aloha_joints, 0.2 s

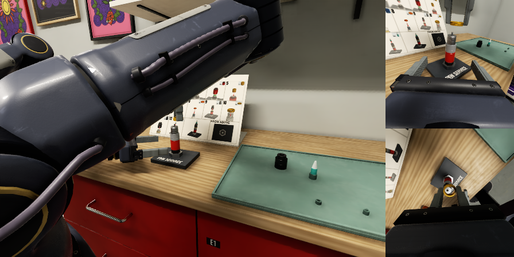R joints 18 59 68 76 -67 95 -80, 544 -113 153, -1 0 -100, -78 -63 0, 32. L joints 3 66 15 120 150 68 -31, 502 -61 64, 73 -68 -9, -68 -73 0, 110. Torso joints 530. Base. Camera 16 -403 288, 87 40 -29, 41 -91 -3
[0.053, 1.153, 0.268, 2.087, 2.609, 1.182, -0.540, 1.00, 0.320, 1.035, 1.193, 1.318, -1.178, 1.653, -1.400, 0.29, 0.530, 0.000, 0.000, 0.000]

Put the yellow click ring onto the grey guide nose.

[0.053, 1.158, 0.266, 2.085, 2.607, 1.183, -0.540, 1.00, 0.309, 1.069, 1.211, 1.338, -1.213, 1.648, -1.522, 0.25, 0.531, 0.000, 0.000, 0.000]
